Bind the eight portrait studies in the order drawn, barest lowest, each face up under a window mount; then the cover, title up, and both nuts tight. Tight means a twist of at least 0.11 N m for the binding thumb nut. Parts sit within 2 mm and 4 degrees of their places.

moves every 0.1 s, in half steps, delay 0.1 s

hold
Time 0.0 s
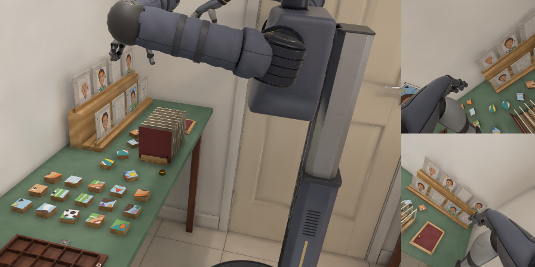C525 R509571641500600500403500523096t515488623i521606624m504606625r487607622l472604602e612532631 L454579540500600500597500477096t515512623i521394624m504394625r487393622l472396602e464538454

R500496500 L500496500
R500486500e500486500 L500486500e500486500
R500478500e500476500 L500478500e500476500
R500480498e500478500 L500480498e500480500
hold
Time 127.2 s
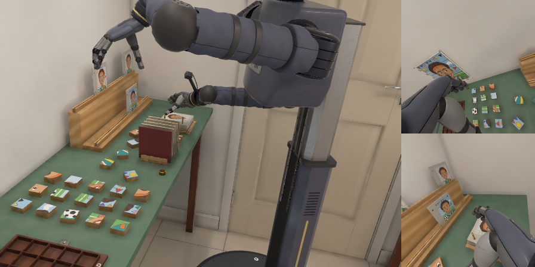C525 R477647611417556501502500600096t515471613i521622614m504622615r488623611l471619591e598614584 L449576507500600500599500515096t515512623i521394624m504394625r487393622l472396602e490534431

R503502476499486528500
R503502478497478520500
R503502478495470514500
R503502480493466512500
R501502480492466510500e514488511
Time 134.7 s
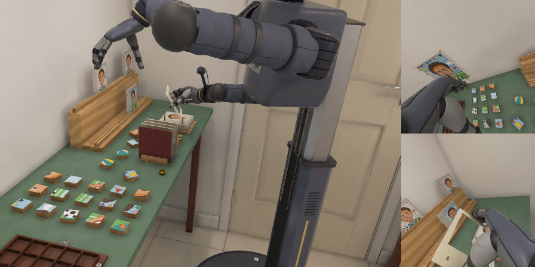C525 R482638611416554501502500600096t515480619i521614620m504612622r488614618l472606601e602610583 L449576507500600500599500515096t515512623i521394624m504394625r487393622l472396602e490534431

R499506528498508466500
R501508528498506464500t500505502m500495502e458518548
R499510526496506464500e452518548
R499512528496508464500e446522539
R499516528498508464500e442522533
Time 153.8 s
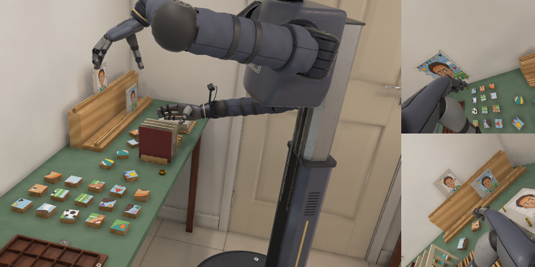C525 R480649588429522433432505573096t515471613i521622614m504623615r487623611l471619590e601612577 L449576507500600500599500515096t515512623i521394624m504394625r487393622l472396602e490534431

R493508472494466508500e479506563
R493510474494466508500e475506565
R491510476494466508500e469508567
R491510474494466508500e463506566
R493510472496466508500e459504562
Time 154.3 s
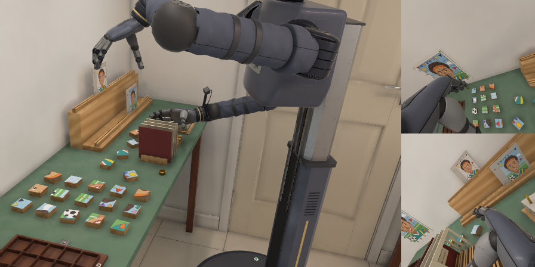C525 R478651580454513412412503547096t515471613i521622614m504623615r487623611l471619590e593614594 L449576507500600500599500515096t515512623i521394624m504394625r487393622l472396602e490534431

R493508474496466508500
R493508478496470506500
R495506482496478504500
R498504490498488502500
hold
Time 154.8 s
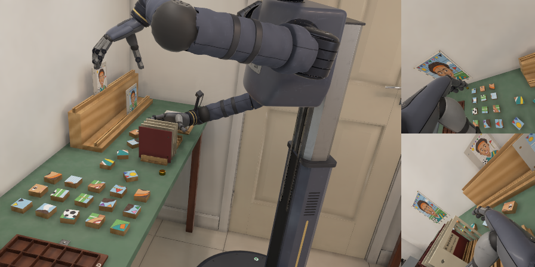C525 R478653574475507404403500525096t515471613i521622614m504623615r487623611l471619590e583616603 L448576507500600500599500515096t515512623i521394624m504394625r487393622l472396602e490534431

R500500500
hold
R498500498
R497504484
R493506470
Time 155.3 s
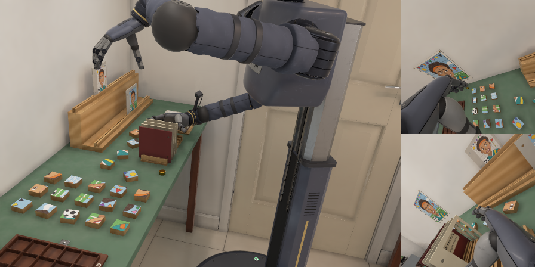C525 R477653573475508404403500525096t515471613i521622614m504623615r487623611l471619590e583617602 L448576507500600500599500515096t515512623i521394624m504394625r487393622l472396602e490534431

R492506466
R492506468500498500500
R493506472
R495504480
R499502488
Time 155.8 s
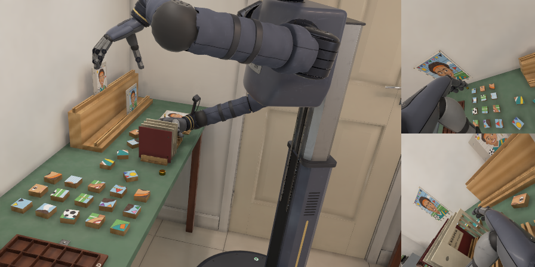C525 R475655565476507403403500524096t515471613i521622614m504623615r487623611l471619590e581619599 L448576507500600500599500515096t515512623i521394624m504394625r487393622l472396602e490534431

R500500496
hold
Rt500505503i500494504m500496503r500496503l501496504
Ri500493505m500495504r500495504l501495505
Ri500493505
Ri500494504m500495503r500495503l500495504
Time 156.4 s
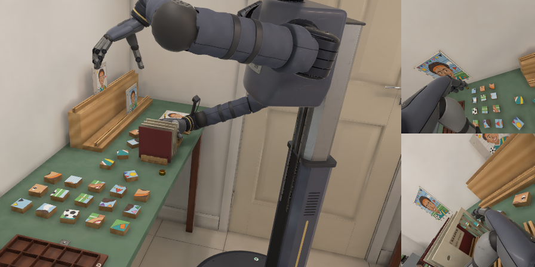C525 R475655564476508403403500524096t515475616i521617618m504619618r487619614l472615594e581619599 L448576507500600500599500515096t515512623i521394624m504394625r487393622l472396602e490534431

Rt500501501i500495503m500495503r500495503l500495504
Rt500498499i500498500m500495503r500495503l500495504
Rt500496497m500496503r500496503l500495503
Rm500496503r500496503l500496503
Ri500501500m500495503r500495503l500494504
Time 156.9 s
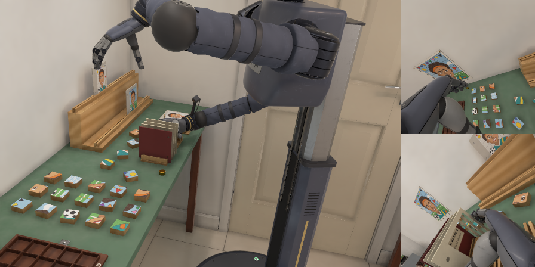C525 R475655564476508403403500524096t515473614i521614619m504612622r488613618l472607600e581619599 L448576507500600500599500515096t515512623i521394624m504394625r487393622l472396602e490534431

Ri500502500m500495503r500499500l500496503
Rm500494502r500501499l500496503
Rt500502501i500498501m500499500r500498500l500501500
Rt500506503i500495502m500499500r500499500
Rt500509504i499494502m500498500
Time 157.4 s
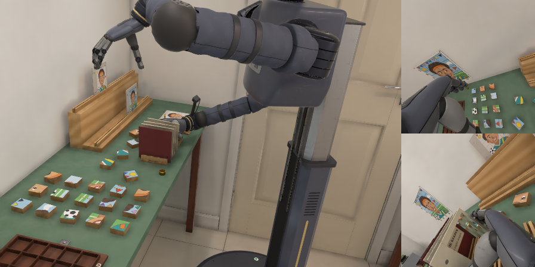C525 R475655564476508403403500524096t515474614i521614620m504608625r488611619l472603603e581619599 L448576507500600500599500515096t515512623i521394624m504394625r487393622l472396602e490534431

Rt500508504i499495502m500496501
Rt500505502m500494500r500498501
Rt499504502i500495502m500494501r500497501
Rt499503501
Rt498502501
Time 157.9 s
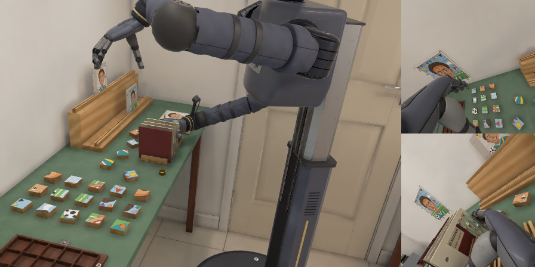C525 R476655564476507403403500524096t516478617i521613620m504609624r487612619l472603603e581619599 L448576507500600500599500515096t515512623i521394624m504394625r487393622l472396602e490534431

R500496504496502500500
R502492506494502500500
R502480504e508498496
R502468504t499502500m500494501r501497501
R504466510
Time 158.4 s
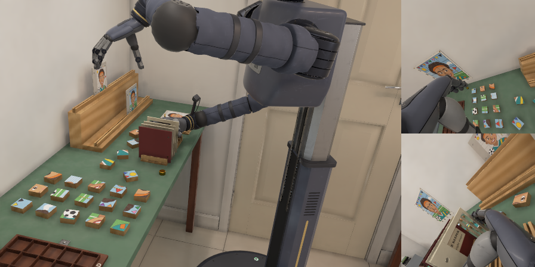C525 R476652565476505403403500524096t515477617i521612620m504609624r487612619l472603603e583618600 L448576507500600500599500515096t515512623i521394624m504394625r487393622l472396602e490534431

R505470520500502500500
R507474530502508500500
R510476539502516498500
R512484539504524494500
R512490533504530492500
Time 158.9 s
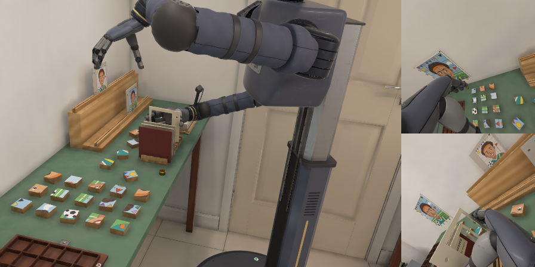C525 R477644573468507406405501533096t516478617i521612620m504609624r488612619l472603603e590613602 L448576507500600500599500515096t515512623i521394624m504394625r487393622l472396602e490534431

R511490529506534492500
R509490528506534492500e543478482
R507492528506534492500e539476488
R507492526506534492500t497502500i501494502r500496501
R509490526506536492500
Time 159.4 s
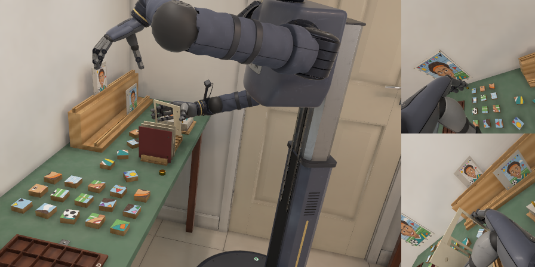C525 R478642582441516421421505561096t516478617i521612620m504609624r488612619l472603603e601607596 L448576507500600500599500515096t515512623i521394624m504394625r487393622l472396602e490534431

R509490526506536490500
R507488526506534490500
R505488526506534492500
R505490526506534492500
R505490524506534492500
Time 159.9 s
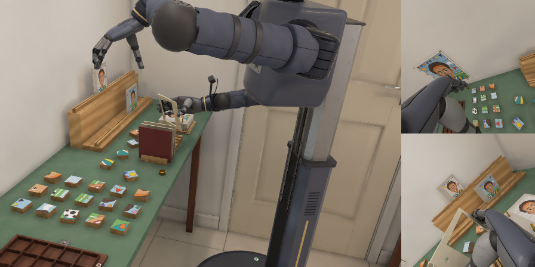C525 R480640590420526446445506583096t515478617i522612620m504609624r487611619l472603603e607605586 L449576507500600500599500515096t515512623i521394624m504394625r487393622l472396602e490534431

R505490524506534492500
R503490524506536492500e500506464
R503492524508536492500e495508476
R503492526506534492500e493510482
R503496526506532490500e488514493
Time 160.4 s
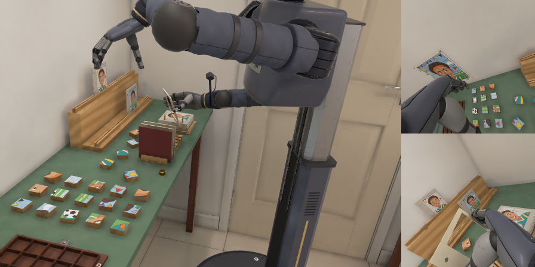C525 R480638598409535476476503597096t515478617i522612620m504609624r487611619l472603603e607606578 L449576507500600500599500515096t515512623i521394624m504394625r487393622l472396602e490534431

R503498526507532486500i500496501m501494501r501497501e484516505
R503498530505528480500e478520505
R502500532501522474500
R500504532499516470500
R501506530498510466500
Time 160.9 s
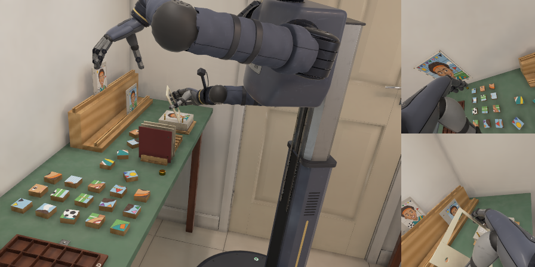C525 R482638607414552501501501600096t515478617i522612620m505609624r488611619l472603603e601611581 L449576507500600500599500515096t515512623i521394624m504394625r487393622l472396602e490534431

R501508530498506464500
R501508530498506464500e458520548
R501510530496508466500e452522544
R499514530496508464500
R499516530498506464500
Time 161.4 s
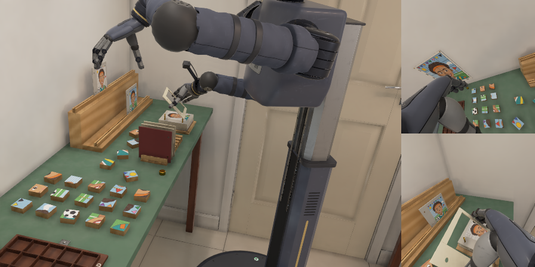C525 R483641616436577504509502600096t515478617i522612620m505609624r488611619l472603603e589617592 L449576507500600500599500515096t515512623i521394624m504394625r487393622l472396602e490534431

R499516530496506464500
R500516532496506464500
R498516532498506464500e438512533
R499520530498508464500e436510533
R499520530496508464500
